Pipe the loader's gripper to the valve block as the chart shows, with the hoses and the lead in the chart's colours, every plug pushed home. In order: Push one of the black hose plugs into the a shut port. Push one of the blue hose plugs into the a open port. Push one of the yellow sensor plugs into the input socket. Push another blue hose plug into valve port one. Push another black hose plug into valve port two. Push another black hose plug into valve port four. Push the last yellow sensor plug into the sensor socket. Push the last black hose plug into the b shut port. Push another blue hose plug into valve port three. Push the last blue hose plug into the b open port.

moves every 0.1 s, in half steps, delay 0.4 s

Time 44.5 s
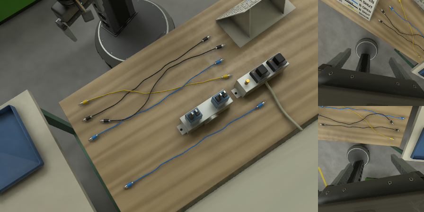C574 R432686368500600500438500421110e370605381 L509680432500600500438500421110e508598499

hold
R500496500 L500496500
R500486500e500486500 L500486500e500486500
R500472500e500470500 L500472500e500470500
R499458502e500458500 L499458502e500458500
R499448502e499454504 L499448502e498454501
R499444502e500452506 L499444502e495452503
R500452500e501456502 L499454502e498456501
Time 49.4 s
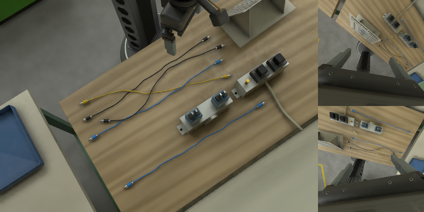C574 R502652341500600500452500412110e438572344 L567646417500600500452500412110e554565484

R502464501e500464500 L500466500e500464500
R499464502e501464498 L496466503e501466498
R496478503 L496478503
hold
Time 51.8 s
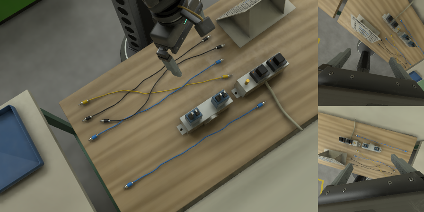C574 R506651325529594483452499412110e424580333 L567639417500600500452500412110e554558484

R528496458475510456500
R524492461475512456500
R520488465476516454500
R515490470477520457500
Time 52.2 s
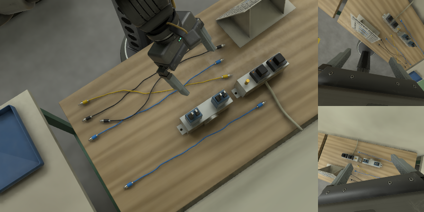C574 R512654314554577467448500415110e414603324 L566639417500600500452500412110e554558484

R511498474480522461500
R504512479481524466500
R493534483485526472500e509600500
R480562486488530483500e510586503
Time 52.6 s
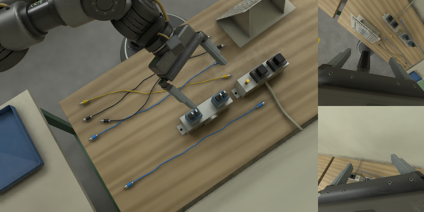C574 R516652306569554452442502419110e411622321 L566639417500600500452500412110e554558484

R465600485497536492500
R441650479509548500500
R408712474527564505500e488592528
R381742478539578502500e477608546
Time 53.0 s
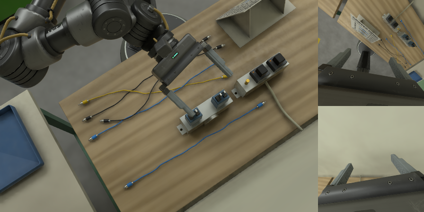C574 R517655302569529434430508429110e412642319 L567639417500600500452500412110e554558484

R377728491542580497500
R389686502539574493500
R409640508533566488500
R422604508527562482500
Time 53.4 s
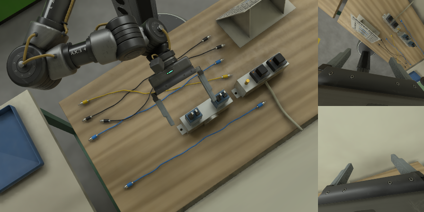C574 R505686297544533416410513458110e412660323 L567639417500600500452500412110e554558484

R436568502522558478500
R443546498519556476500
R443534494517552475500
R441526493514548476500
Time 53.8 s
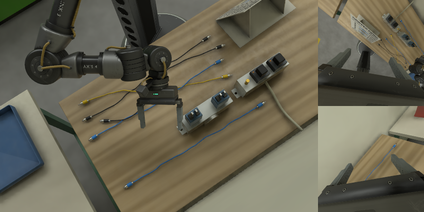C574 R482727297500557418404522515110e407685338 L566639417500600500452500412110e554558484

R434528498513546478500
R426530505513546479500
R421534514513544482500e516542580
R422536521514540485500
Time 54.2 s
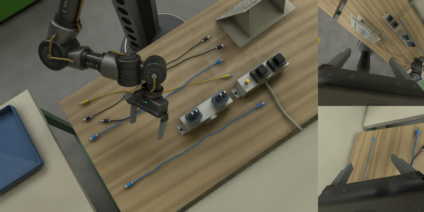C574 R467739297478572434426532559110e406707361 L567639417500600500452500412110e554558484

R426538527513538487500
R428536531513534488500
R431534535512532490500
R439532536511528492500
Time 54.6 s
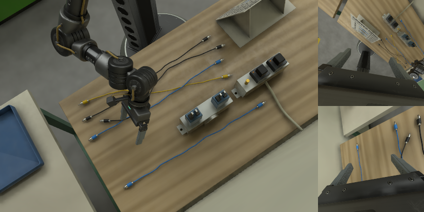C574 R454746299471581449450533580110e409714374 L566639417500600500452500412110e554558484

R448530536507524495500
R457524532507520495500
R467518526506516496500
R476514521505512498500
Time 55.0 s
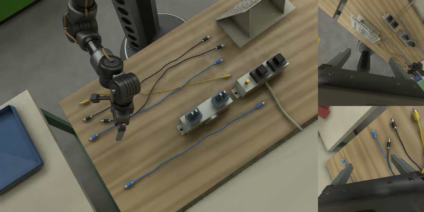C574 R439754306468588466475527593110e413720388 L567639417500600500452500412110e554558484

R484510514503506499500
R492506507
R496502503500502500500
hold
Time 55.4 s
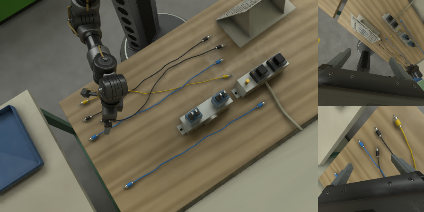C574 R429760314467592477492522597110e415723397 L566639417500600500452500412110e554558484

R500498500
hold
hold
R500504500503500499460
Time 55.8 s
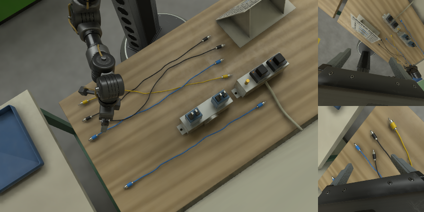C574 R427761315467592478494521598110e415723398 L566639417500600500452500412110e554558484

R500508500505500498460
R498514499508500497460
R498518499510500498460
R498522499511502496460
R498524499512502495460
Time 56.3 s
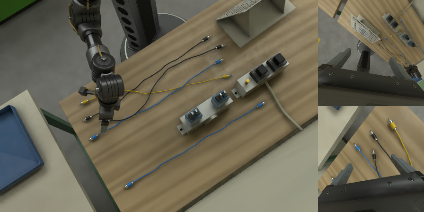C574 R427762315467592479494520598110e415723398 L566639417500600500452500412110e554558484

R496526498513502496467
R498524499513502496500
R499522497511502496500
R500520500511500496500
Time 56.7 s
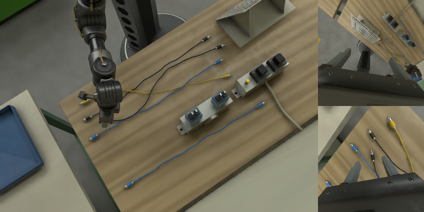C574 R426766315470594486495513599054e420724396 L566639417500600500452500412110e554558484

R500514500508500497500
R500510500505500498500
R500504500503502499500
hold
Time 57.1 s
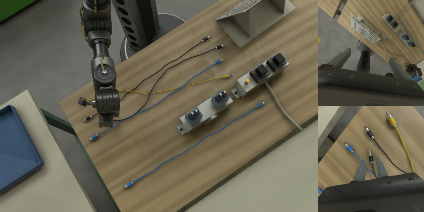C574 R426771314473596495497504600028e425726393 L566639417500600500452500412110e554558484

R500500500
hold
hold
R499504502
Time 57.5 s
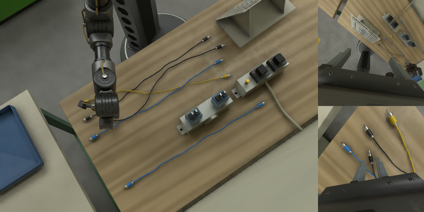C574 R426773314474597499498500600028e428726391 L566639417500600500452500412110e554558484

R497508501
R497512501
R498512499
R498510499
R497510501
R497510501
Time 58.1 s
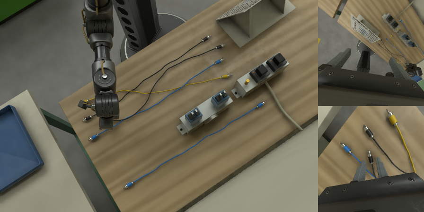C574 R426774314474597499498500600028e428726391 L566639417500600500452500412110e554558484

R497508501
R498504499
R498504499
hold
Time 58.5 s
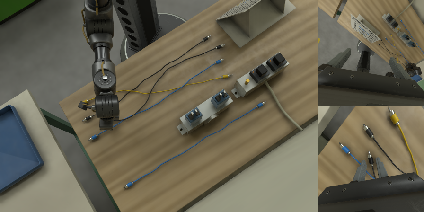C574 R425776314474597499498500600028e428726392 L566639417500600500452500412110e554558484

R500502500
R500502500
R499504502
hold
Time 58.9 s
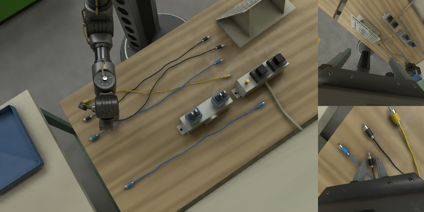C574 R425777314474597499498500600028e428726392 L566639417500600500452500412110e554558484

R499502502
R498502499
hold
R500500500
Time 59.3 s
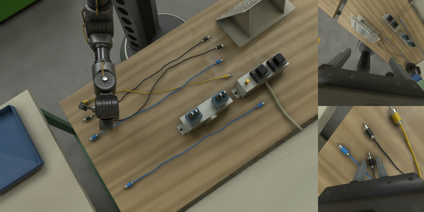C574 R425778314474597499498500600028e428726392 L566639417500600500452500412110e554558484

hold
hold
hold
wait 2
R500500500500500500472
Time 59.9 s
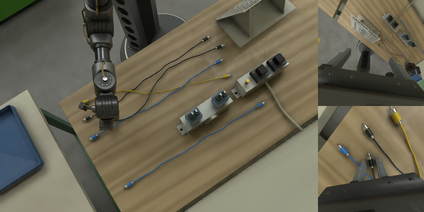C574 R425778314474597499498500600028e428726392 L566639417500600500452500412110e554558484

hold
R500498500
hold
hold
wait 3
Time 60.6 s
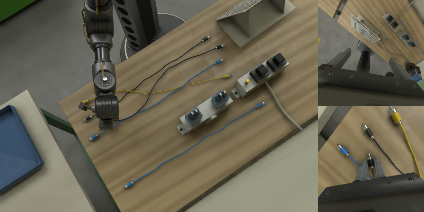C574 R425778314474597499498500600013e428726392 L566639417500600500452500412110e554558484

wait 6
R502488501500498500500
R504476500498496499500
R506464501496494500500
R508458502496492500500
R512464504496488500500
R516476504498484499500
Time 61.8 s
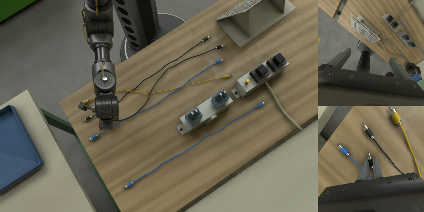C574 R425777314474597499497500600012e428726392 L566639417500600500452500412110e554558484

R524482505498478499500
R530486506498476499500
R533486510498472499500
R533486514500468500500
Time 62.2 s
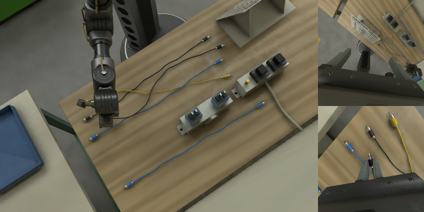C574 R427770314474597494491504600012e427726394 L566639417500600500452500412110e554558484

R538488514500466500500
R539490511500466500500
R542492510500466500500
R544496511500466500500
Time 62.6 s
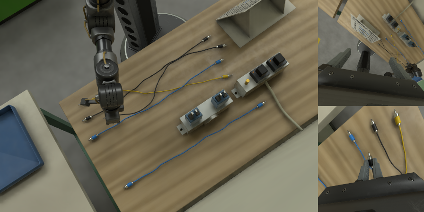C574 R433766316477597488471505596012e429727398 L566639417500600500452500412110e554558484

R540500509500468500500
R538502508500470500500
R540504509501470498500
R539502511501470498500
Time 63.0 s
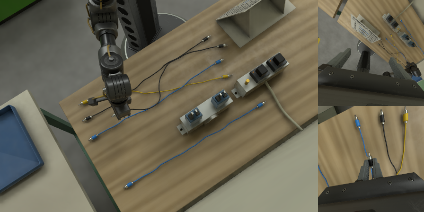C574 R441764318480596483451505587012e431728401 L566639417500600500452500412110e554558484

R539500511500470500500
R540500509499470502500
R538500508502470501500
R538500508502472501500
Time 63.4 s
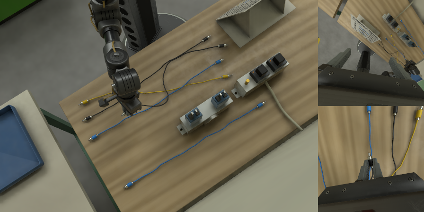C574 R449764320484596479432505573012e434728403 L566639417500600500452500412110e554558484

R541500512501472503500e518502505
R543500513501470503500
R543500513502470501500
R540500509502470501500
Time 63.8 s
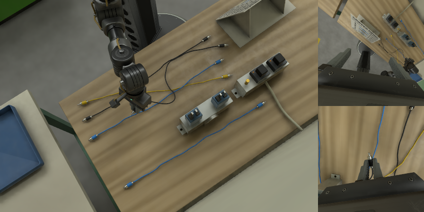C574 R457765322489596476418504557012e436729405 L566639417500600500452500412110e554558484

R538500508501470503500
R538498508501470503500
R538498510502470501500
R538500510500470500500
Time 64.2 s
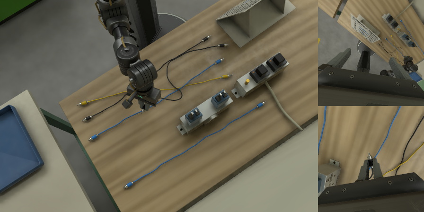C574 R466765324492597475407502538012e440729406 L566639417500600500452500412110e554558484

R538502510500472500500
R538502510500472500500
R538504508500470500500
R539506506500470500500
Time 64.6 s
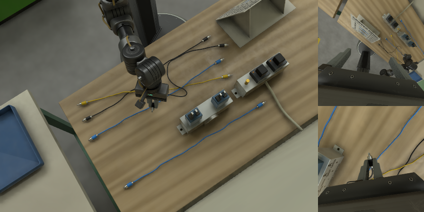C574 R474764326496597475401500516012e443730406 L566639417500600500452500412110e554558484

R539508506500470500500
R542508506500470500500
R541510507500470500500
R543510508500472500500
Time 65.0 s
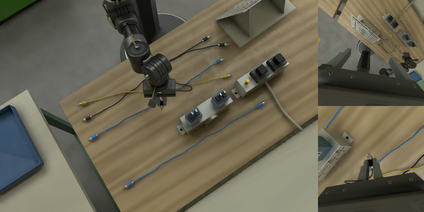C574 R482765328501597474400500495012e446730407 L566639417500600500452500412110e554558484

R542510510500472500500
R540512509500470500500
R536514509501472498500
R532514507501476498500
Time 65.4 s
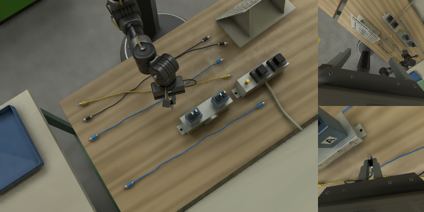C574 R491767329507597475404500473012e450730407 L566639417500600500452500412110e554558484

R526512506500482500500
R518508505500486500500
R508504502
hold
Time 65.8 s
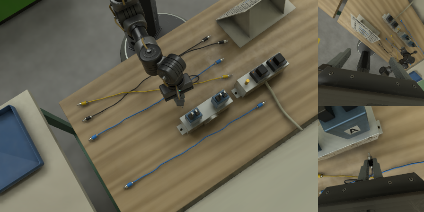C574 R499770331512597477411500454012e453730406 L566639417500600500452500412110e554558484

hold
hold
hold
hold
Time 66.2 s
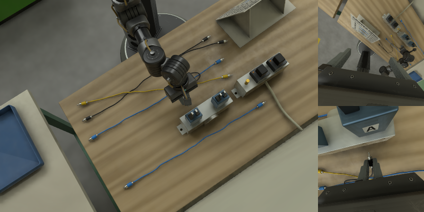C574 R503772332515597479417501445012e455730406 L566639417500600500452500412110e554558484

hold
hold
hold
hold
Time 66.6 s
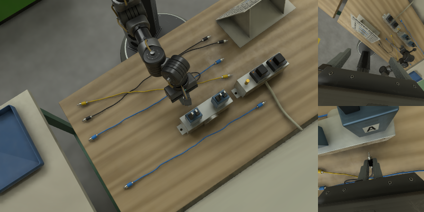C574 R503771332515597479416500445012e455730405 L566639417500600500452500412110e554558484

hold
hold
hold
hold
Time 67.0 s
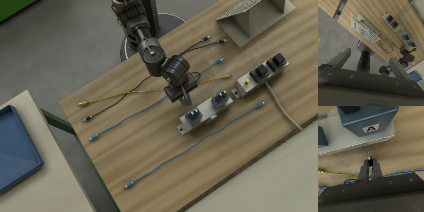C574 R503771332515597479416501445012e455730405 L566639417500600500452500412110e554558484

hold
hold
hold
hold
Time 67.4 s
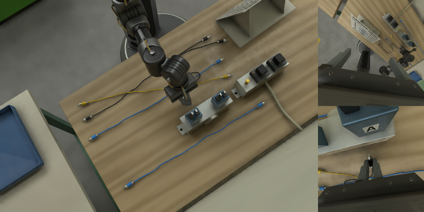C574 R503771332514597479416501445012e455730405 L566639417500600500452500412110e554558484

hold
hold
hold
hold
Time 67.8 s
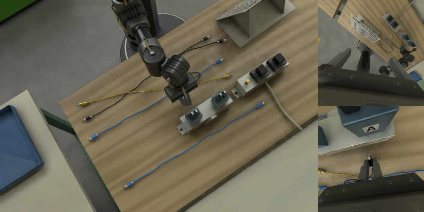C574 R503771332514597479416500445012e455730405 L566639417500600500452500412110e554558484

hold
hold
R503500499
R504500496
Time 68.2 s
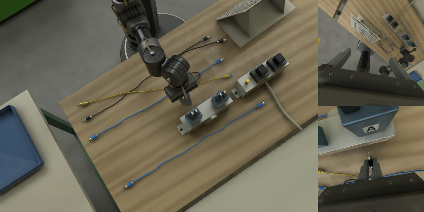C574 R503771332515597479416500445012e455730405 L566639417500600500452500412110e554558484

R506498492
R507498490
R508500493
R508500493
R505500494
R504500493
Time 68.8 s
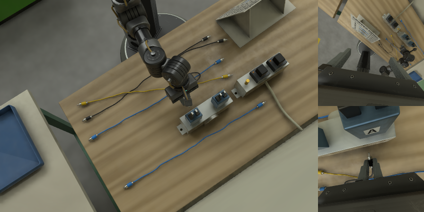C574 R504771331514597479416500445012e455730404 L566639417500600500452500412110e554558484

hold
R501500498
hold
hold
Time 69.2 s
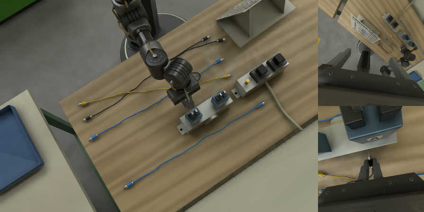C574 R506771329514597479416500445012e456730402 L567639417500600500452500412110e554558484

hold
hold
hold
R499498497
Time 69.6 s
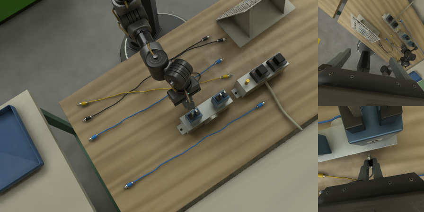C574 R506772328515597479416501445012e456730401 L567639417500600500452500412110e554558484

R500498496
R502500496
hold
R502500496
R504498497
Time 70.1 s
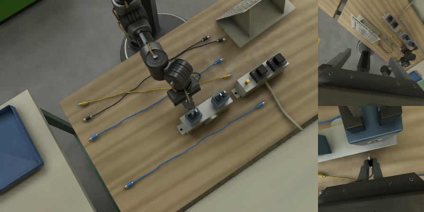C574 R506771328515597479416500445012e456730401 L566639417500600500452500412110e554558484

R504498497
R504500497
R504500497
R504500497
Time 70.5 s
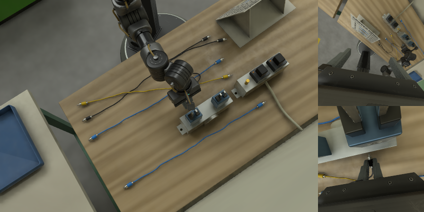C574 R506772327514597479416500445012e456730401 L566639417500600500452500412110e554558484

R502500496
R502498496498498499500
R503498495
R504498496
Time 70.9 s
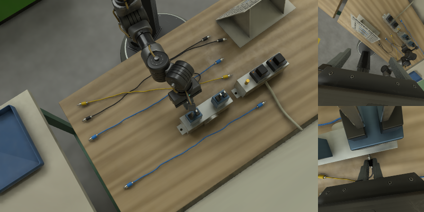C574 R507772327514597479416500445012e457730400 L566639417500600500452500412110e554558484

R504498496
R505498494
hold
R505500494
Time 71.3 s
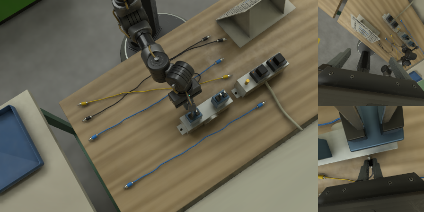C574 R507772327514597479417500445012e457730399 L566639417500600500452500412110e554558484

hold
R500500500500500500500
hold
hold
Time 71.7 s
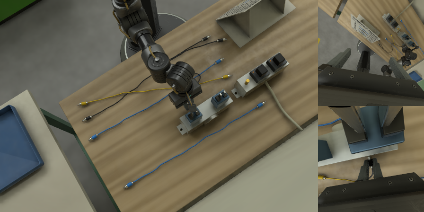C574 R507772326514597479417500445012e457729399 L566639417500600500452500412110e554558484

hold
hold
hold
R503500499498500499500
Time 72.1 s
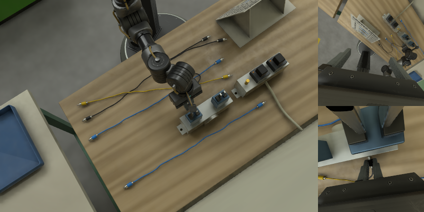C574 R507772326514597479417500445012e457729399 L566639417500600500452500412110e554558484

hold
R504500497
R504500496
R505500494
